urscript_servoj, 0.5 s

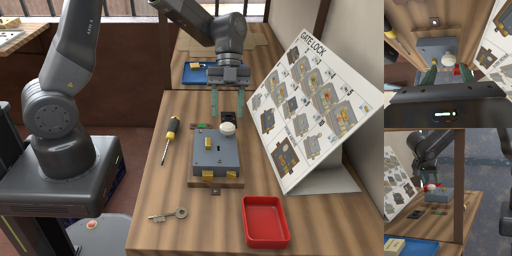R joints -31 37 94 -32 73 135, 498 66 121, -1 -59 -81, 100 2 -3, 56. Torso joints 454. Camera 436 -559 537, -4 80 -60, 100 4 -1
servoj([-0.5357, 0.6404, 1.6429, -0.5517, 1.2759, 2.3526])
rq_move(126)
set_torso([0.454])

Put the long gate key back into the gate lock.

servoj([-0.2564, 0.6099, 1.5491, -0.2647, 1.4092, 1.4401])
rq_move(158)
